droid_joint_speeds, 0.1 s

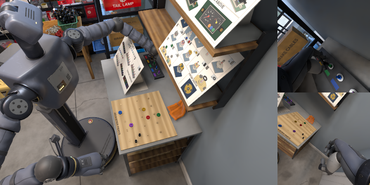R joints 36 78 -19 123 92 -73 -1, 441 -300 352, 0 0 -100, 76 64 0, 11, tips 17 28 107, 17 66 108, 6 43 74, -10 40 66, -21 39 60. L joints 65 68 -96 69 55 -77 124, 448 648 83, 0 3 -100, 31 -95 -2, 5, tips 15 -37 125, 25 -57 126, 6 -57 125, -11 -43 56, -22 -42 51. Torso joints 791. Base. Camera 662 -400 1082, -19 55 -81, 95 31 -1

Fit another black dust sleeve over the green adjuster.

[0.00, 0.00, 0.00, 0.00, 0.00, 0.00, 0.00, 0.88, 0.000, 0.000, 0.000, 0.000, 0.000, 0.000, 0.000, 0.000, 0.000, 0.000, 0.000, 0.000, 0.000, 0.000, 0.000, -0.03, -0.02, 0.00, -0.03, 0.00, 0.03, 0.01, 1.00, 0.000, 0.000, 0.000, 0.000, 0.000, 0.000, 0.000, 0.000, 0.000, 0.000, 0.000, 0.000, 0.000, 0.000, 0.000, 0.000, 0.000, 0.000, 0.00]
